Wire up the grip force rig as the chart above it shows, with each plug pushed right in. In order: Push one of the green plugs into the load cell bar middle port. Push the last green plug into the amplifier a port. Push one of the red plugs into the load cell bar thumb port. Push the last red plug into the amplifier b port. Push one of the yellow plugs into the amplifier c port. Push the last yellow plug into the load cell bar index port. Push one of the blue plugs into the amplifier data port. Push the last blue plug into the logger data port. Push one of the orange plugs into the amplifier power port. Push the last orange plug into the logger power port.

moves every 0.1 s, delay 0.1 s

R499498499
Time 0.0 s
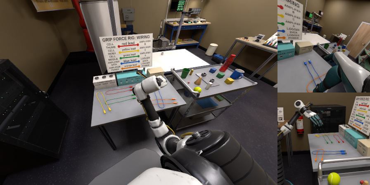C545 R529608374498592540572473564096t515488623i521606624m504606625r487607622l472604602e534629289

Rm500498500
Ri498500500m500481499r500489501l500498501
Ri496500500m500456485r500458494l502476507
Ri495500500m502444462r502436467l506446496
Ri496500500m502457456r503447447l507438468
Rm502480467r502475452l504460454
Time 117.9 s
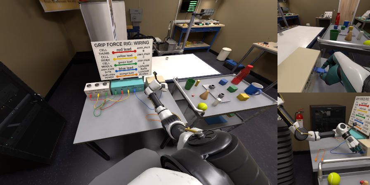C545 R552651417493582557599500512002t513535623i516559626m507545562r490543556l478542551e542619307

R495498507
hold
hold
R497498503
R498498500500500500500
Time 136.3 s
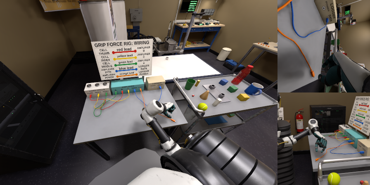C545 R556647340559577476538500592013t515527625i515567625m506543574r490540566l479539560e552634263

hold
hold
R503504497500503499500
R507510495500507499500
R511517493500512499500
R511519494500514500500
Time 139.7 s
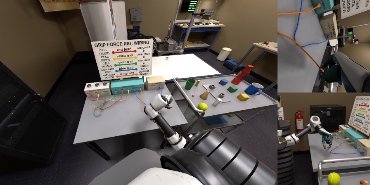C545 R554641356563578497495507600000t515537625i516559625m507544566r491541558l479540553e562629271

R485501526493472499500
R485502526493471499500
R486502525494471498500m500501499r500502499l500501499
R486502525494471498500
R487502524494472499500
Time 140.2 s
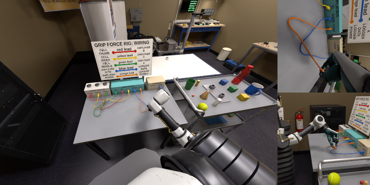C545 R547642370561577519449519584000t515537625i516559625m507544563r490542556l478541551e569624279

R488502524494471499500
R488501525495471500500
R489500525496471501500
R489500525496471502500
R491500525497470502500
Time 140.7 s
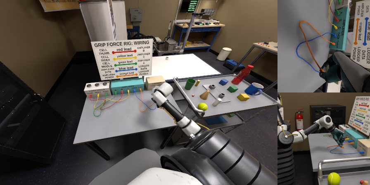C545 R541643384547579540416526548000t515537625i516559625m507545562r490543556l478542551e577615290

R492500526498470504500
R494501527500471507500
R495503528502473510500
R498510526503477512500
R499515524504481513500
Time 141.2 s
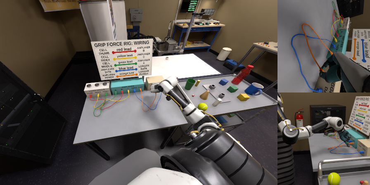C545 R536645398516582556402517503000t515537625i516559625m507545562r490543556l478542551e580607300

R500514521504487512500
R499509518504491510500
R498504514503494507500
R498501509502496504500
R498499504t503518493i503483494
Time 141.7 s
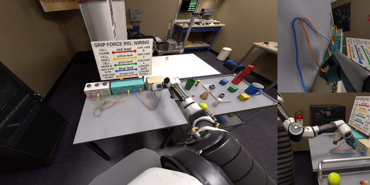C545 R535650408491579561401501485000t515537625i516559625m507545562r490543556l478542551e574605306

hold
R500498499
hold
hold
hold
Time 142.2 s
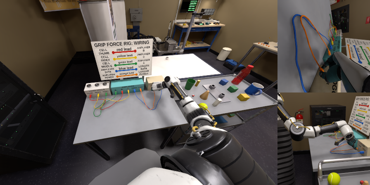C545 R535651409490578561401500484000t515538624i516559626m507545562r490543556l478542551e574605307

hold
R500497498
hold
hold
R499498498
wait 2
R500499501499498500500
R501499503499497501500
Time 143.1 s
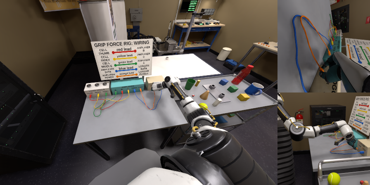C545 R535651408490578561401500484000t515538624i516559626m507545562r490543556l478542551e574605307

R500499504499497501500
R500498502
R499498501
R499497502
R499497503
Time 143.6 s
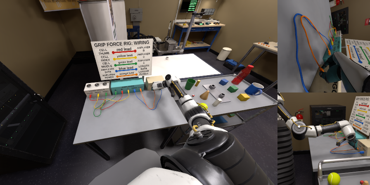C545 R535651410487579560402499480000t515538624i516559626m507545562r490543556l478542551e571604310

R499498503
R499499504500499500500t502516494
R499498505
hold
hold
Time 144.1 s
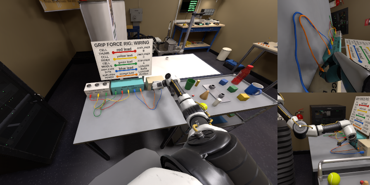C545 R535651412486579559402499479000t517538624i516559626m507545562r490543556l478542551e569604312

hold
R500499503501499499500t500519492i503478491
R500499505t502530486i506468484m500500501l500500501
R500498506501499500500t502532484i507466482
R501498507501498500500i507465481
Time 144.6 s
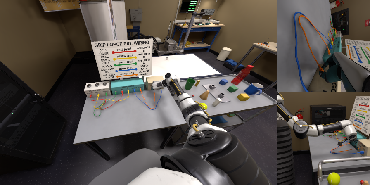C545 R535651412486579559403499478000t517539624i516559626m507545563r490543556l478542551e568603313

R501498508501498500500
R501498509m500500499l501500500
R500498509501499500500
R500498510
R499499509
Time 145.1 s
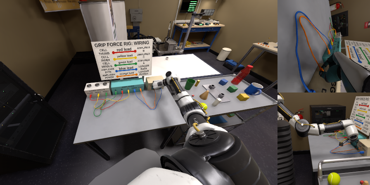C545 R536650414483579559403499474000t517539624i517559626m507545562r490543556l478542551e565602317

R499498510501501499500t502532483i506465481
hold
hold
hold
hold
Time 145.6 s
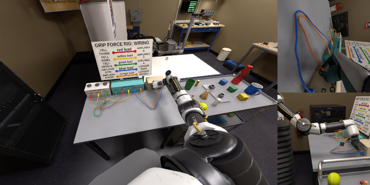C545 R536650415483580558404499473000t519541623i516560626m507545562r490543556l478542551e564601318

hold
R500498504501500500500
R500498501500500500500
R500499498500500500500
R500498495500500500500t500523489i504472488
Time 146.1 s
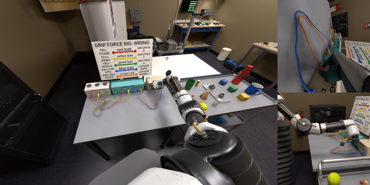C545 R536650414483580557404499473000t519541623i516560626m507545562r490543556l478542551e565601317

Rt500508497i501490497
Rt501499500i500501500
R499498496t501497500i499503500
Rt501496500i500505500
Rt499490500i500506499m500499505r500498503l500499501
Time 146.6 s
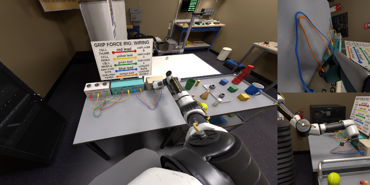C545 R535650412482580558404498473002t519537624i516564626m507545562r490543556l478542551e566602315

Rt497490500i499502499m500499504r500499503l501498505
R500498499t497493500m500499509r500498507l500499504
R500497498t498494501i500502500m499499507r500499504l500499503
R501490494m500498504r500500502l500500502
R502482489i500502500m500500502r500500502
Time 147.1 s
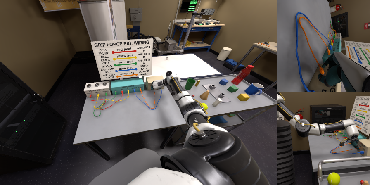C545 R536650412483580557404499473015t516526624i515568625m506543572r490541562l478540556e568602314

R503470485m500501502l500500502
R502462483t499495500i499505500m500501502
R502457484t500484500i500515500r500500502l500500502
R501458486m500500501
R501461489
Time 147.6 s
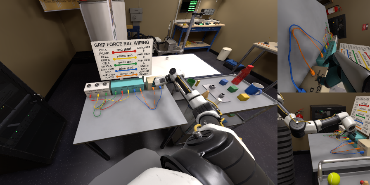C545 R537632405483580558404499473034t515513625i515581626m507543574r490541565l478540558e582595309

R500466492r500499501
R500473494
R499479495l501499501
R500487497
hold
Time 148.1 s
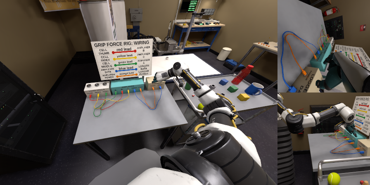C545 R537620403483580558404499473040t516509625i515584625m507543574r490540566l479539560e589588308

hold
hold
hold
hold
hold
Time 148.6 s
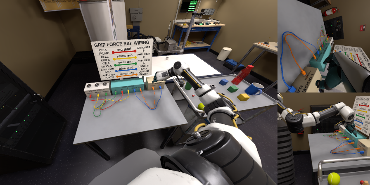C545 R537620403483580558404498473040t516509625i515584625m507543574r490540566l479539560e589587308

hold
hold
hold
hold
hold
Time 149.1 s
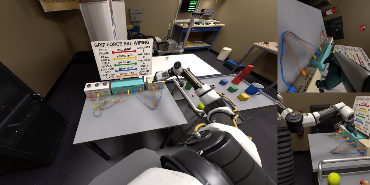C545 R537620403483580558404498473040t516509625i515584625m507543574r490540566l479539560e589587308

done
